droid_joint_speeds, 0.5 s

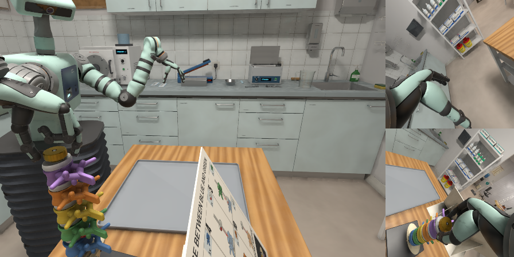R joints -22 78 69 80 131 -119 13, 270 -667 1155, 0 0 -100, 100 7 0, 24, tips 13 14 105, 12 65 105, 5 37 62. L joints 65 -14 25 108 44 -161 55, 535 167 1108, 0 0 -100, -100 0 0, 81, tips 13 10 103, 18 -89 104, 3 -90 105. Torso joints 269. Base. Camera 417 -988 1305, 17 91 -37, 98 -19 -1

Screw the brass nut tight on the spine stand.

[0.00, -0.01, 0.00, 0.01, -0.01, 0.01, 0.00, 0.70, 0.000, 0.000, 0.000, 0.000, 0.000, 0.000, 0.000, 0.000, 0.000, 0.00, 0.00, 0.00, 0.00, 0.00, 0.00, 0.00, 0.00, 0.000, 0.000, 0.000, 0.000, 0.000, 0.000, 0.000, 0.000, 0.000, 0.000, 0.000, 0.000, 0.000]
